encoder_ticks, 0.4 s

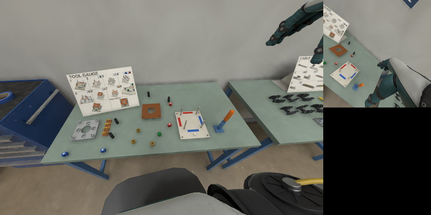R joints 46 115 120 116 -86 27, 293 -414 1394, 0 0 -100, 100 0 0, 96, tips 15 -12 123, 21 106 124, 4 106 125, -13 107 122, -28 104 102. Torso joints 402. Base. Head -12 48. Camera 71 -22 1503, 65 -14 -75, -21 -98 0
2569,3353,3410,3364,1075,2353,96,15,-12,123,21,106,124,4,106,125,-13,107,122,-28,104,102,402,0,0,2048,1911,2594

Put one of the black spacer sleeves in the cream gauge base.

2571,3335,3398,3348,1077,2344,96,15,-12,123,21,106,124,4,106,125,-13,107,122,-28,104,102,402,0,0,2048,1911,2594
